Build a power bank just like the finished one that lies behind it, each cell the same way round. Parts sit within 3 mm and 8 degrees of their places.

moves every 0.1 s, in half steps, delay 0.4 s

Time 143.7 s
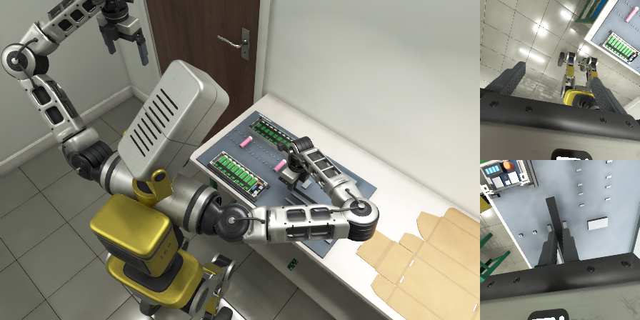C554 R543755408501600499566500575011e572684344 L416662459500600500590500457110e362641424

R410498547e460488590
R410502547e451486589
R410502550e445494587
R413504550
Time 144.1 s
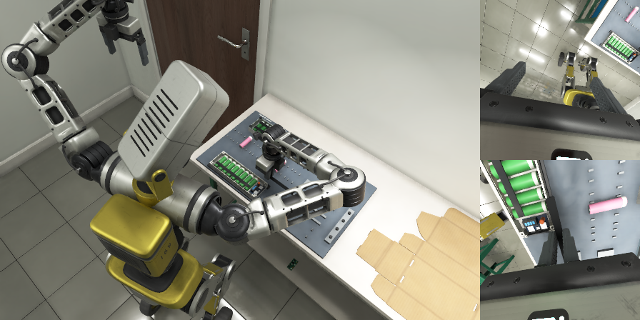C554 R523755419501600499566500575011e567681365 L416662459500600500590500457110e363641424

R427514541
R444524531
R470530517
R490530507
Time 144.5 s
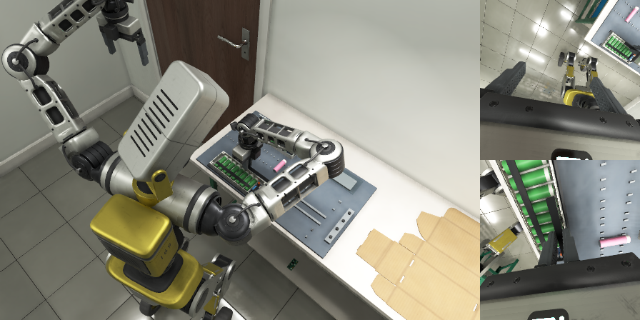C554 R504756429501600499566500575011e555680384 L416662459500600500590500457110e363641424

R500520503
R502508501
hold
hold
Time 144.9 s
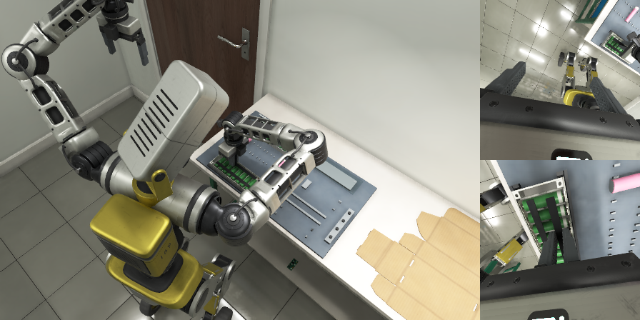C554 R496761434501600499566500575011e550684391 L416662459500600500590500457110e363641424

R500502500
R500506500
R500510500
R499510502
hold
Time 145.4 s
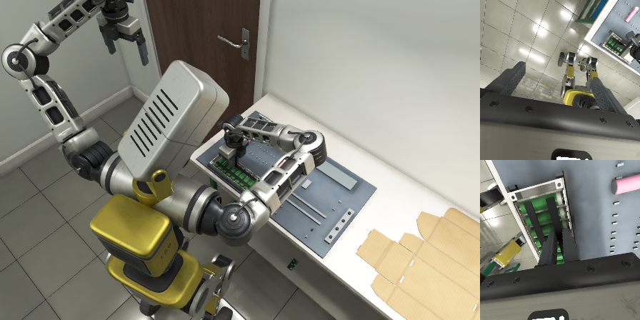C554 R496762434500600499566500575011e550684391 L416662459500600500590500457110e363641424

R500502500
hold
hold
R500502500500500500515
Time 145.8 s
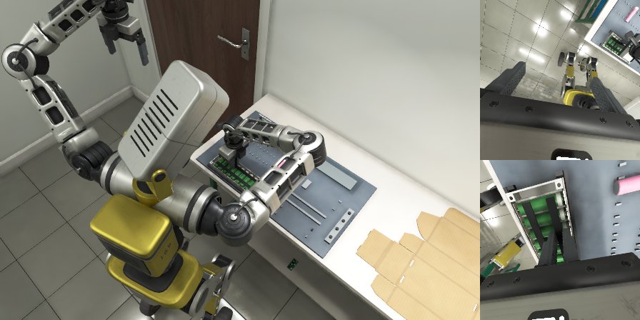C554 R496764434500600499566500575011e549685392 L416662459500600500590500457110e363641424

R500502500500500500508
hold
hold
R504490501
R509468502
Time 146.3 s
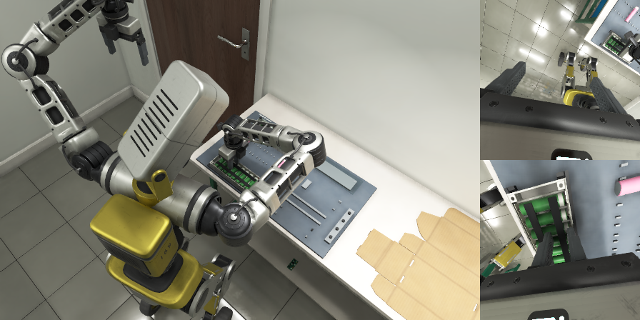C554 R496764434500600500566500575020e549685392 L416662458500600500590500457110e363641424

R529460504500500500510
R565472506
R592486507500500500509
R601494505
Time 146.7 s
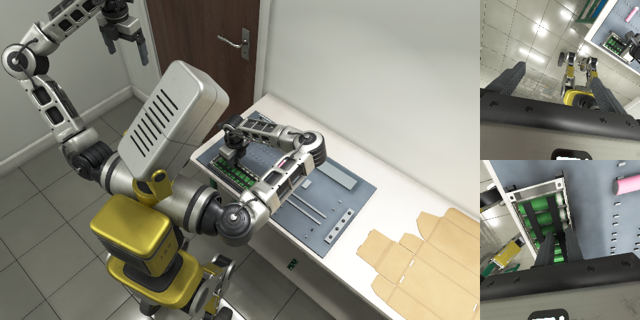C554 R497761434500600499566500575019e550684391 L416662459500600500590500457110e363641424

R602498507500500500509e535498454
R602498507
R604498508500500500510
R606502505
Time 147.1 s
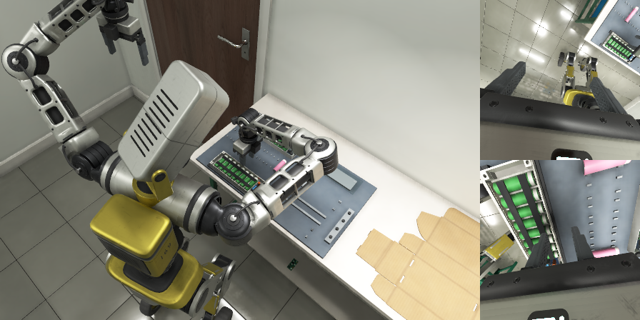C554 R514757435500600500566500575039e558683381 L417662459500600500590500457110e363641424

R606502505500500497509
R605502506
R605502506500500500510
R608500506
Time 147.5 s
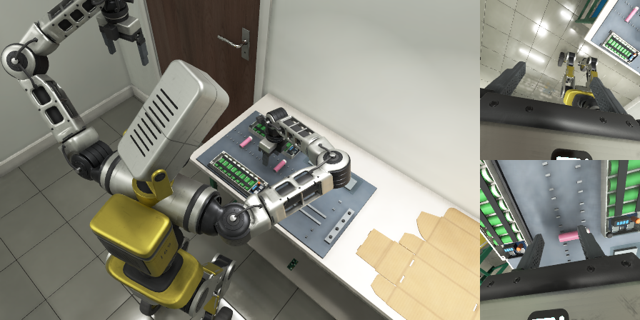C554 R537757437500600499566501575058e564684372 L416662459500600500590500457110e362641424

R607500507501500498509
R603500509
R588508509500500500505
R571522505
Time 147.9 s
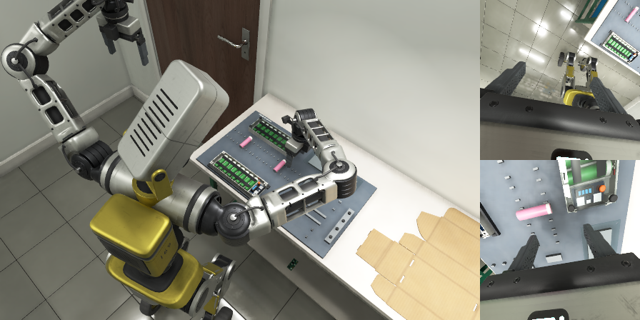C554 R560757438500600499566501575077e567686367 L416662459500600500590500457110e362641424

R546532502
R520532503
R504524501
R499512502
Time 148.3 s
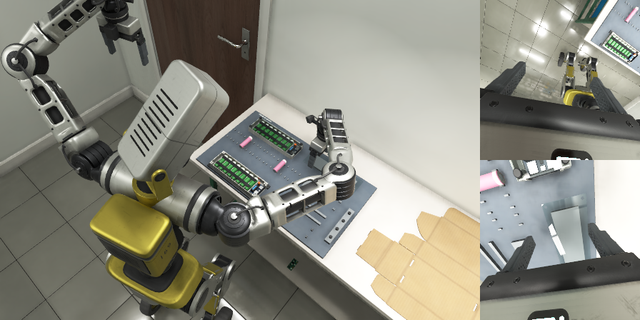C554 R579759439499600499566501575091e566690370 L416662459500600500590500457110e362641424

hold
R500500500
hold
R500504500
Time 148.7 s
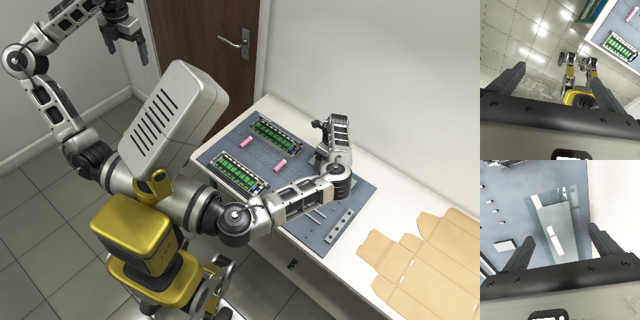C554 R582764439500600499566501575091e565693371 L416662459500600500590500457110e362641424

R496510502
R494514501
R497512500
R500508500
hold
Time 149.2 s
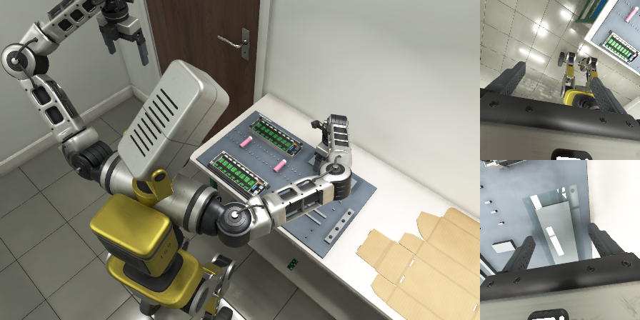C554 R582765439500600500566500575091e565693371 L416662459500600500590500457110e362641424

hold
R500500500500500500492
hold
R500500500500500500492
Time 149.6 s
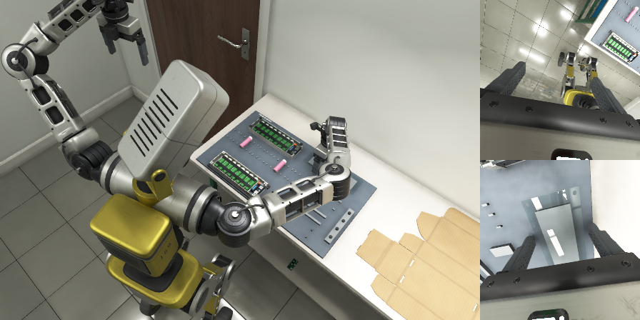C554 R581767439500600499566500575091e565694371 L416662459500600500590500457110e362641424

hold
R500500500500500500492
hold
hold
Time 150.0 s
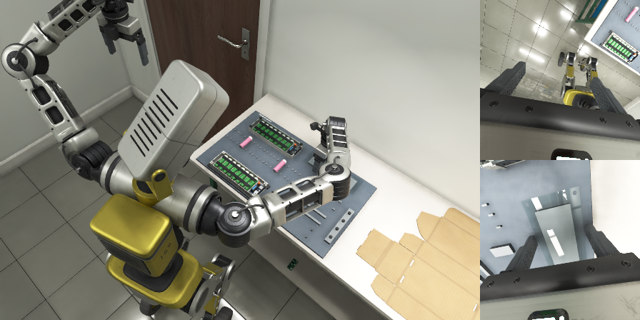C554 R581767439500600499566500575077e565694371 L416662459500600500590500457110e362641424

hold
R497476500e500480497
R487452500
R460442500
R430450497
R409470495
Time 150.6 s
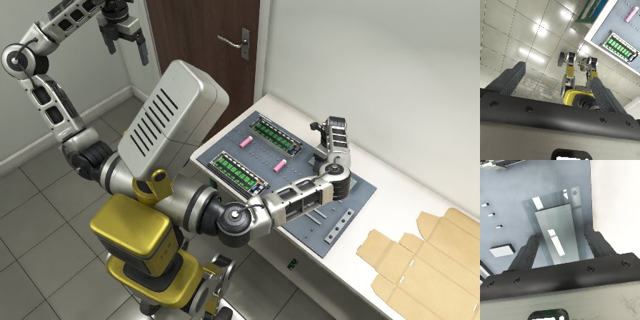C554 R581767439500600499566501575077e565693371 L417662459500600500590500457110e362641424

R397490491
R393500490
R392502491500500500500
R392502491e487484520
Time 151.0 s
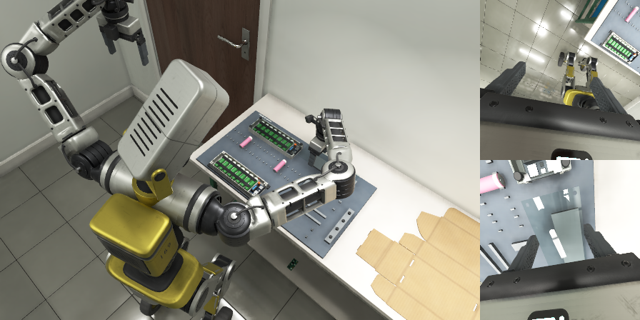C554 R570756439501600500566500575077e566686368 L416662459500600500590500457110e362641424

R390500490
R388500489
R388500489
R390500487
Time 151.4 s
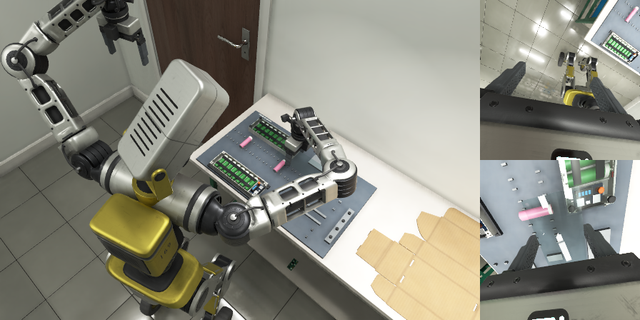C554 R547756437501600500566500575077e565684370 L417662459500600500590500457110e362641424

R392498487
R393498490
R395500494
R404506495e451494553
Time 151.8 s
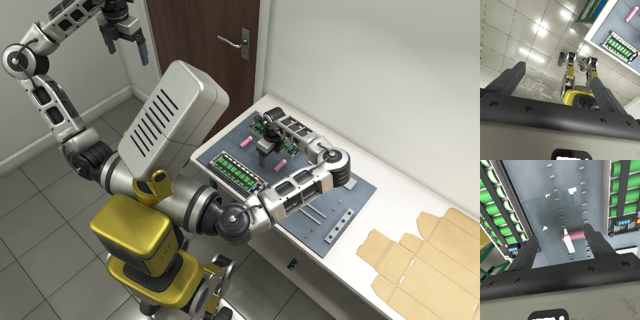C554 R523756435501600500566500575077e560682378 L417662459500600500590500457110e363641424

R418512496
R448524496
R477532498
R496522499
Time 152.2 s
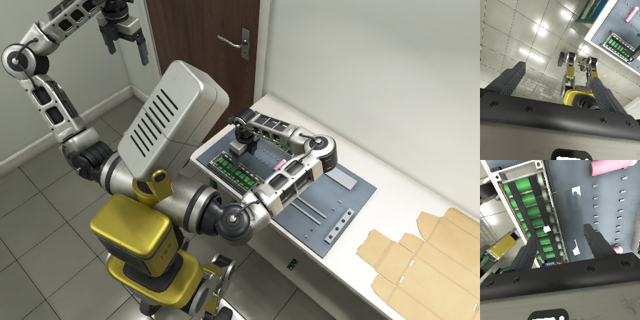C554 R500756433501600500566500575077e551681389 L416662459500600500590500457110e363641424

hold
hold
hold
R502504501
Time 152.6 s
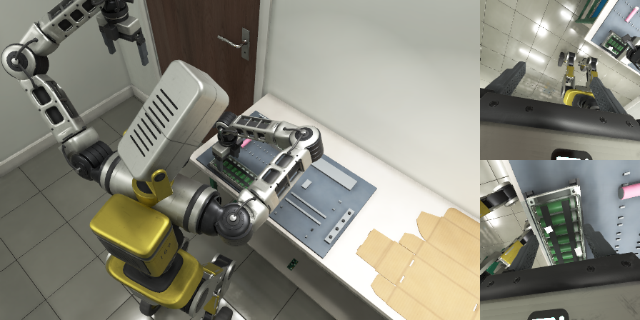C554 R491761433501600499566500575077e547683394 L417662459500600500590500457110e363641424

R502508501
R502512501
R500512503
R500508503
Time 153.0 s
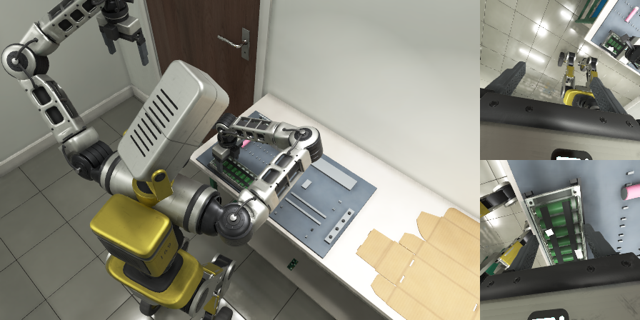C554 R491761433501600499566500575077e547683394 L416662459500600500590500457110e363641424

R500504500
hold
R501504498
hold
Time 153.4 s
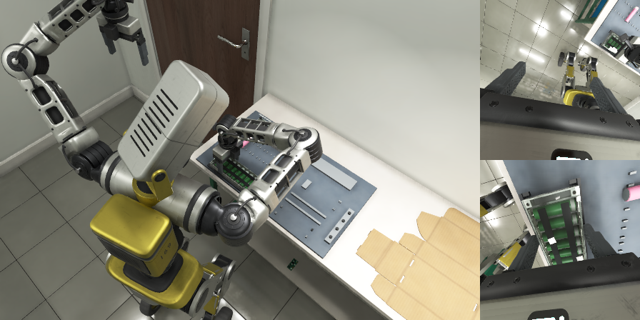C554 R491763433500600500566500575077e547684394 L416662459500600500590500457110e363641424

hold
R501504498500498500514
R501504498500498500509
R500502500500500500500
hold
R503488500
R510470497
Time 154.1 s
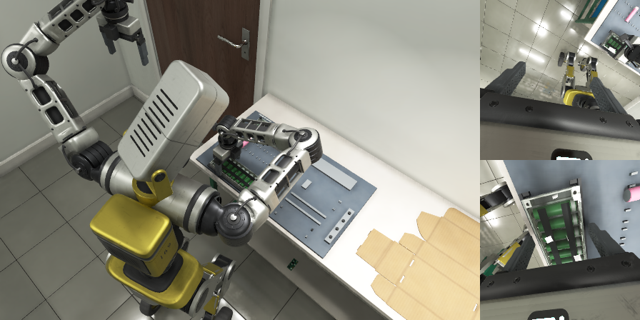C554 R491764433500600500566500576088e547685394 L416662459500600500590500457110e363641424

R530464487500500500493
R559474471
R583486462500500500495
R596496462e560494423
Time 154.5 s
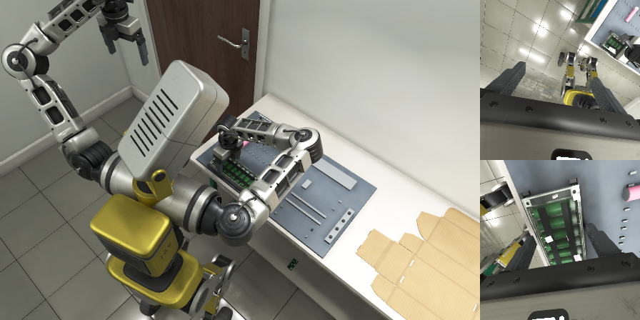C554 R492761433500600499566500575086e548683393 L416662459500600500590500457110e363641424

R598500463500500500494e553494419
R596498462
R594498461498500499494
R596502459
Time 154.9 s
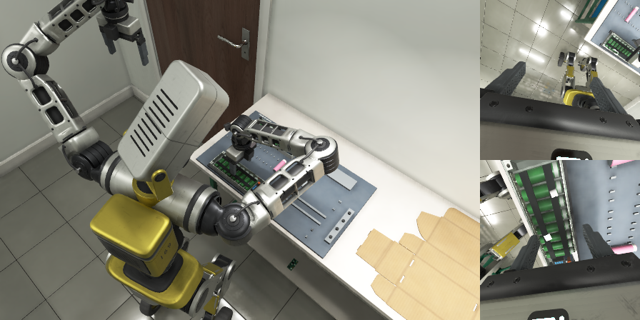C554 R508757426500600500566500575074e559681379 L417662459500600500590500457110e363641424

R596504459498500499494
R594502458
R595498456500500500494
R595498456e512512414
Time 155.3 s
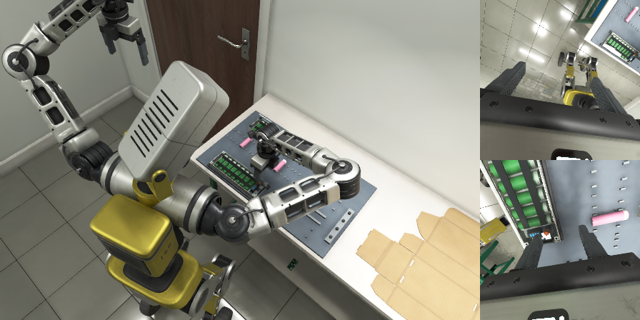C554 R529757417500600500566500575062e569682360 L416662459500600500590500457110e363641424

R597498457498502499494e506506422
R597500457
R596502459498500499494
R596502462
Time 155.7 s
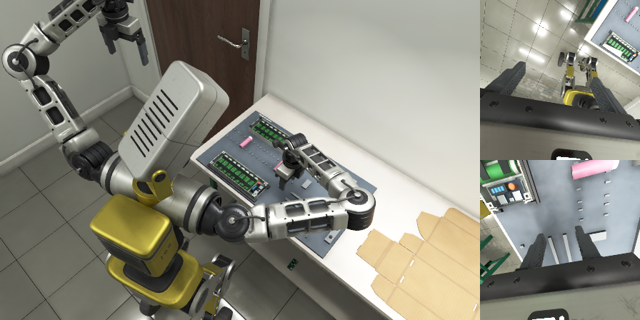C554 R549757407500600500566500575050e573685341 L417662458500600500590500457110e363641424

R594500461501500498494
R594500458
R593504459500500500495
R590508463
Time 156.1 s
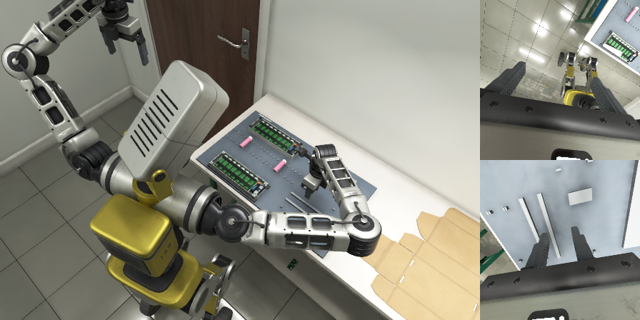C554 R570757398500600499566500575038e572688328 L416662459500600500590500457110e363641424

R577514467498500499497
R556524475
R534532485
R514534495
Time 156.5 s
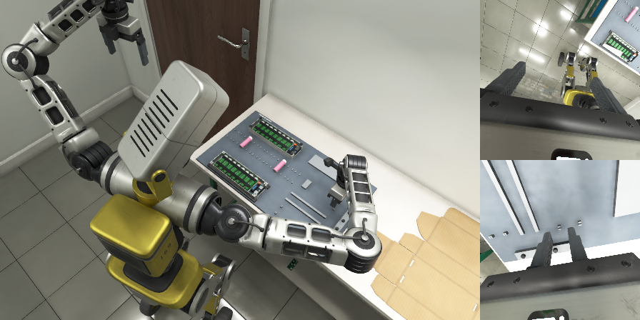C554 R590758389500600500566500575027e571691321 L416662459500600500590500457110e363641424

R502526501
R499514502
hold
hold
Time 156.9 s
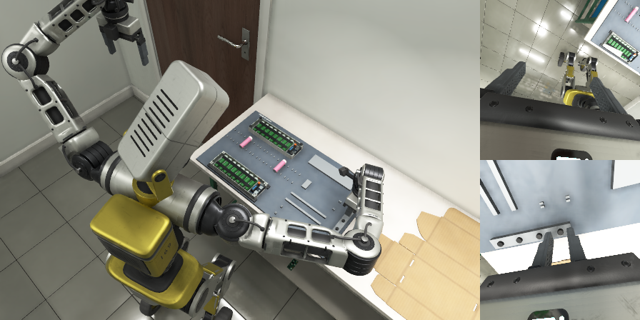C554 R598764386500600499566501575024e571692321 L417662459500600500590500457110e363641424

hold
R501498498
R500498497
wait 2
R500500500500500500476
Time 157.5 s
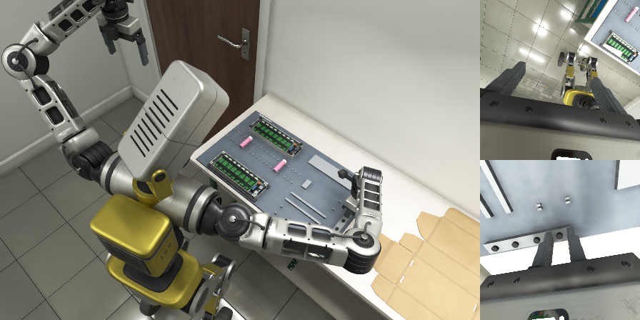C554 R598766386501600499566500575024e571692321 L416662459500600500590500457110e363641424

hold
hold
hold
hold
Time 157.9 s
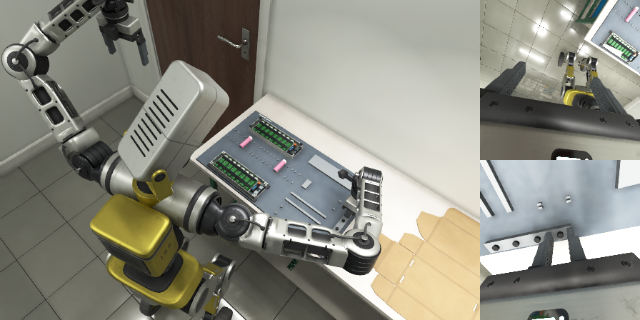C554 R598766385501600499566500575024e571692321 L416662459500600500590500457110e363641424

hold
R500476500
R493452502
R461450516
R428462526e497490498
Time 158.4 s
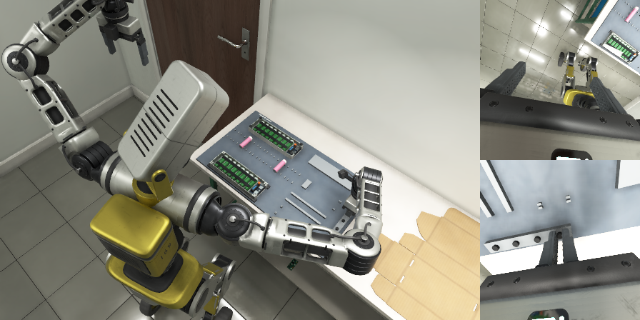C554 R598766385501600499566500575010e571692321 L416662459500600500590500457110e363641424

R406478532e501488508
R398492536e504490515
R394498538e506488529
R394496541e506480542
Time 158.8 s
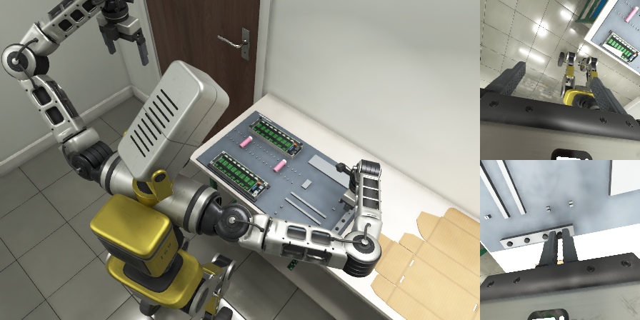C554 R590757388501600499566500575010e571691320 L416662459500600500590500457110e363641424

R396494542
R397496541
R396496539
R395494537
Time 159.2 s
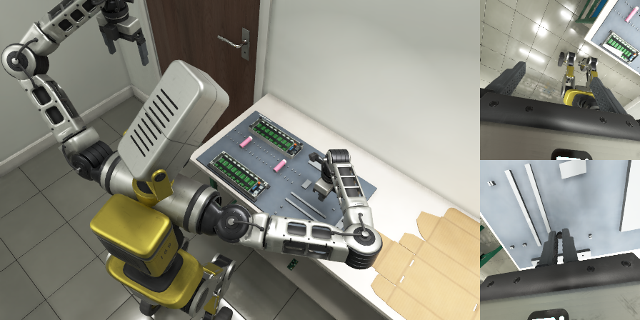C554 R568755397501600499566500575010e572688326 L417662459500600500590500457110e363641424

R397494538
R401498539e487476585
R415504534502500501500
R431512526
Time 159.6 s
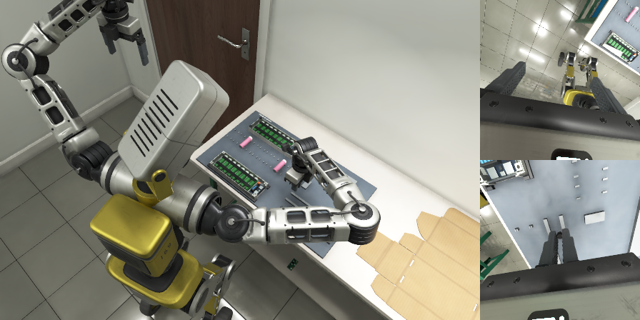C554 R545754406501600499566500575010e572684341 L417662459500600500590500457110e363641424

R461526516
R486534505
R500524500
hold
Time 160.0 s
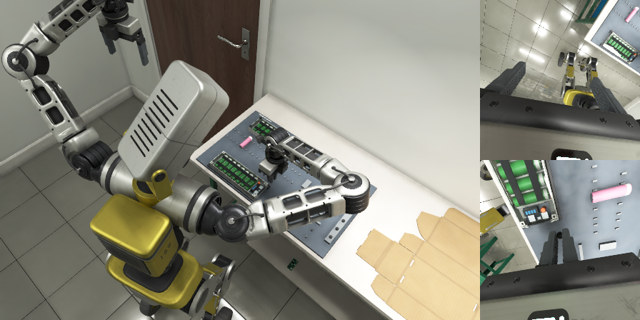C554 R527755413501600499566500575010e569681358 L416662459500600500590500457110e363641424

hold
hold
R502502501
R503506502
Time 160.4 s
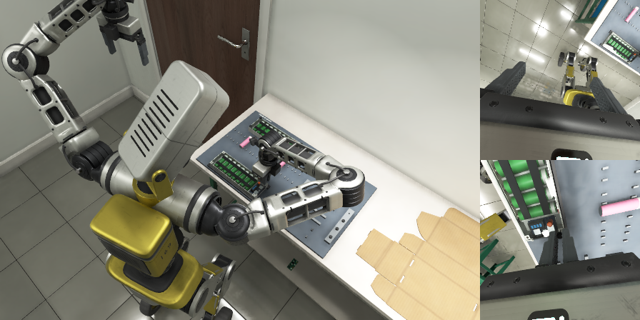C554 R525760413500600499566500575010e569683360 L416662459500600500590500457110e363641424

R502506501
R500506500
hold
hold
R501508498
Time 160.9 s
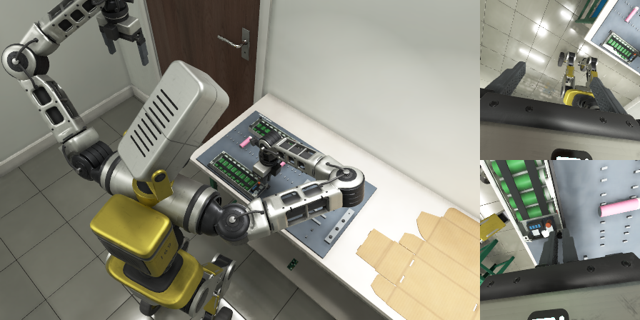C554 R525760414501600500566500575010e569683360 L416662459500600500590500457110e363641424

R500514500
R500514500
hold
hold
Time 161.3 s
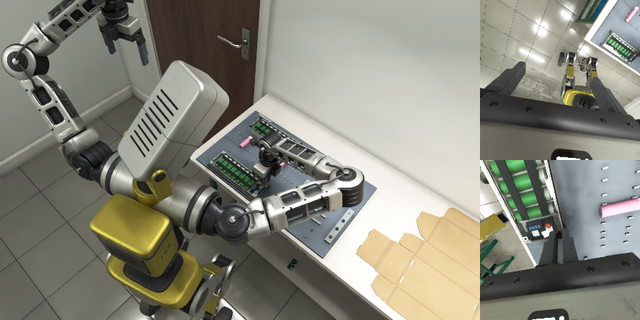C554 R525761414501600500566500575010e569684360 L416662459500600500590500457110e363641424

hold
R500502500
R500498500500500500514
R500498500500500500506
hold
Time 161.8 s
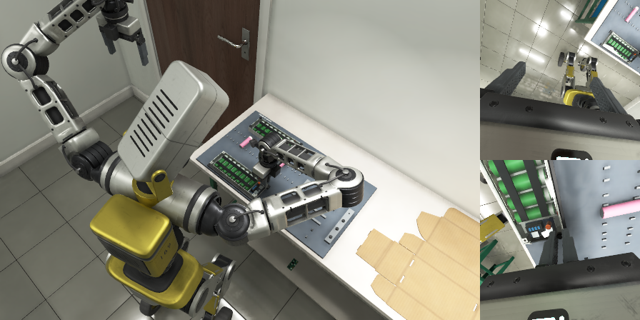C554 R525762414501600500566500575010e569684361 L416662458500600500590500457110e363641424

hold
R502498501
R500492500
R500486500
